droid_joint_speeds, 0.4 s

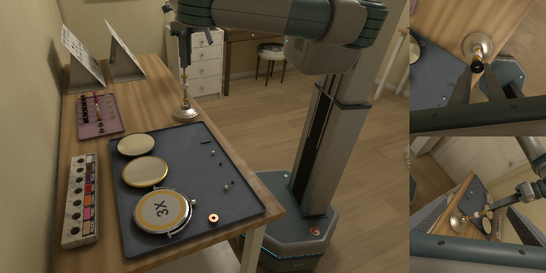R joints 76 86 -84 107 -22 73 -143, 435 -334 307, -10 94 -33, 61 32 72, 128. L joints 97 3 -92 95 -83 89 60, 525 -105 246, 0 1 -100, -53 -85 -1, 26. Torso joints 744. Base. Camera 561 920 614, -9 -81 -58, -99 11 0

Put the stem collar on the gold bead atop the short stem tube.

[0.00, 0.00, 0.00, 0.00, 0.00, 0.00, 0.00, 0.00, -0.02, 0.00, -0.01, 0.00, -0.02, -0.01, 0.00, 1.00, 0.000, 0.000, 0.000, 0.000]
